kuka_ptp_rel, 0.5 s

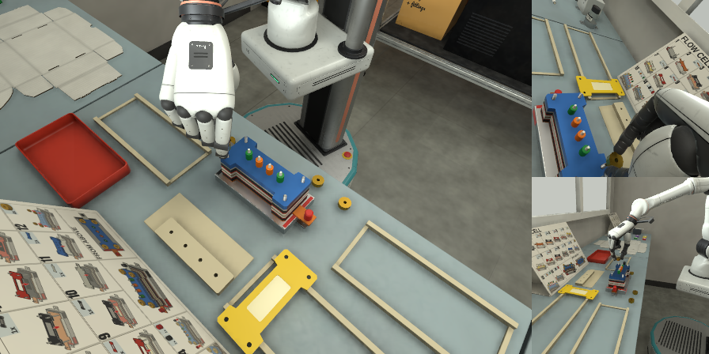R joints -35 5 110 16 38 -50, 488 390 125, 0 0 -100, 53 85 0, 8, tips 22 47 176, 22 88 178, 10 64 89, -14 60 80, -31 60 72. Torso joints 428. Base. Camera 632 753 561, -32 -48 -82, -85 53 2

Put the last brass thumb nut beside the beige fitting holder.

PTP_REL {A1 5.97, A2 9.90, A3 -1.81, A4 15.06, A5 -2.92, A6 -20.72}
GRIP(0.0)
